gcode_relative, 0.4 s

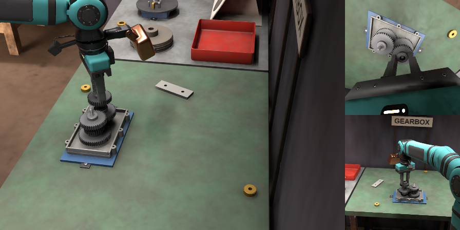R 606 -128 955, 0 0 -100, 6 100 0, 29. Camera 379 -986 1563, 35 70 -62, 89 -46 -1

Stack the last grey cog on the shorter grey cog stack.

G91 G1 X-1.8 Y0.4 Z-0.1 A0.0 B0.0 C0.0 S0.3
